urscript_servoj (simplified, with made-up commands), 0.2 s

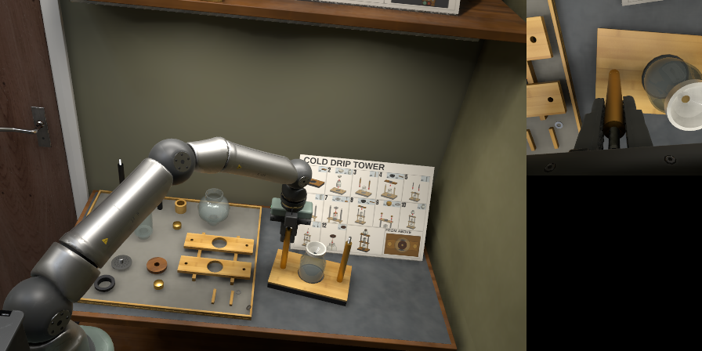R joints 29 64 -34 61 34 64 -59, 521 -477 926, 0 0 -100, -4 -100 0, 18. Torso joints 586. Base. Camera -553 -370 1910, 81 -2 -59, 4 -100 8
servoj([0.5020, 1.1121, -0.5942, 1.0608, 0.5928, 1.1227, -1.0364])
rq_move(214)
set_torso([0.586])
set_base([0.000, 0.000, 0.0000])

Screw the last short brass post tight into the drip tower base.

servoj([0.4823, 1.1243, -0.6401, 1.0612, 0.6378, 1.1346, -0.7576])
rq_move(254)
